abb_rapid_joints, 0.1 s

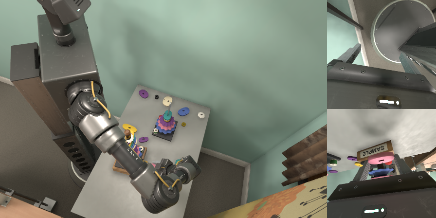R joints 55 62 -92 90 -72 21 -25, 279 -398 848, -48 44 -76, -68 -73 0, 69. L joints -43 4 -15 80 -1 -17 131, 44 164 578, 30 -22 -93, -86 -48 -16, 110. Torso joints 847. Base. Camera 133 -687 1967, 25 48 -84, 94 -33 9
T_ROB_R: MoveAbsJ [54.5,62.4,-92.5,90.4,-71.7,21.4,-24.6], vmax, fine, tool0;
T_ROB_R: g_MoveTo 69.0;
T_ROB_L: MoveAbsJ [-43.1,4.3,-14.8,79.8,-1.5,-17.1,130.6], vmax, fine, tool0;
T_ROB_L: g_MoveTo 110.0;
Set_torso [846.8];
Set_base [0.0,0.0,0.0];

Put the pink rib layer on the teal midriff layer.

T_ROB_R: MoveAbsJ [66.1,64.8,-97.2,100.5,-74.2,24.8,-16.5], vmax, fine, tool0;
T_ROB_R: g_MoveTo 66.4;
T_ROB_L: MoveAbsJ [-43.1,4.4,-14.8,79.9,-1.5,-17.2,130.6], vmax, fine, tool0;
